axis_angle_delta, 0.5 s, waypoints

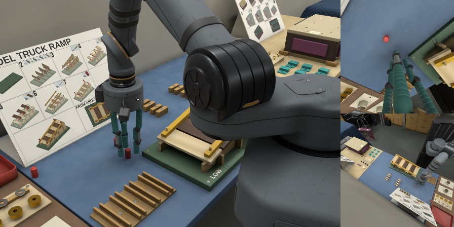R 491 -156 16, 0 0 -100, -36 -93 0, 34. Base. Camera 123 535 572, 29 -82 -50, -94 -33 0

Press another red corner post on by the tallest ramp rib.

position: 0.0 0.0 -0.9; rotation: -0.41 -0.83 0.39 0.1
base: 0.0 0.0 0.0
